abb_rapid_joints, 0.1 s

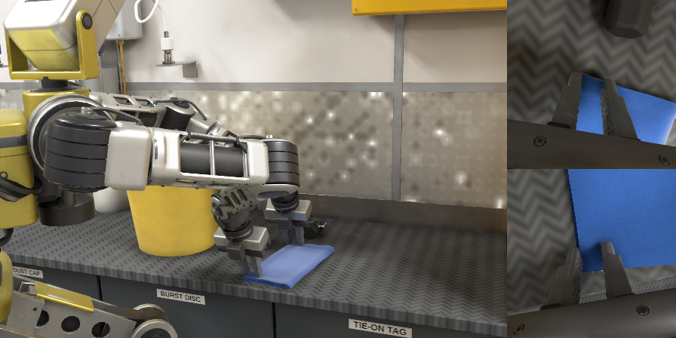R joints 78 -4 -115 82 -124 50 -118, 421 134 21, 31 28 -91, 67 -74 0, 21. L joints 80 26 -114 64 66 -60 97, 592 257 21, 31 29 -91, 69 -73 1, 21. Torso joints 103. Camera -24 -999 561, 36 90 -24, 92 -38 -4
T_ROB_R: MoveAbsJ [78.2,-4.0,-115.4,81.7,-123.6,49.9,-118.2], vmax, fine, tool0;
T_ROB_R: g_MoveTo 21.4;
T_ROB_L: MoveAbsJ [80.1,26.5,-114.3,64.3,65.7,-59.7,96.7], vmax, fine, tool0;
T_ROB_L: g_MoveTo 21.4;
Set_torso [103.3];

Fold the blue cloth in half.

T_ROB_R: MoveAbsJ [78.1,-4.1,-115.5,81.5,-123.6,49.8,-118.2], vmax, fine, tool0;
T_ROB_R: g_MoveTo 15.4;
T_ROB_L: MoveAbsJ [80.0,26.4,-114.4,64.2,65.6,-59.6,96.7], vmax, fine, tool0;
T_ROB_L: g_MoveTo 15.4;
